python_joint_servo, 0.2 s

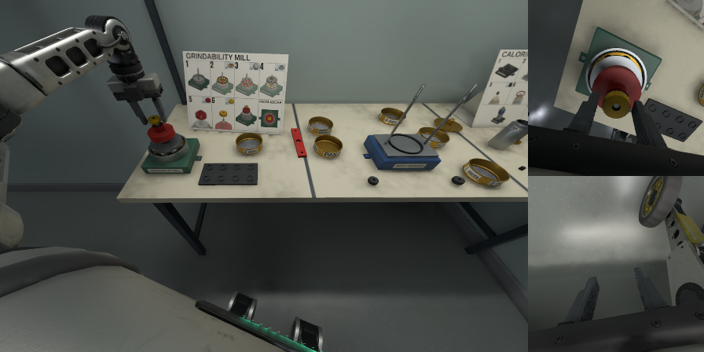R joints -38 15 5 77 -141 33 -55, 94 -328 488, 18 11 -98, -50 87 0, 50. L joints 83 67 -74 68 -96 98 30, 465 510 973, -1 -1 -100, 51 -86 0, 47. Torso joints 404. Base. Camera 113 25 1273, 61 21 -76, 33 -94 0
right.servo_j([-0.672, 0.267, 0.093, 1.345, -2.464, 0.578, -0.961])
right.gripper.move(0.050)
left.servo_j([1.447, 1.177, -1.297, 1.184, -1.667, 1.711, 0.530])
left.gripper.move(0.047)
torso.move(0.404)
base.move(0.000, 0.000, 0.000)

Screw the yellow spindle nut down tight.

left.gripper.move(0.024)
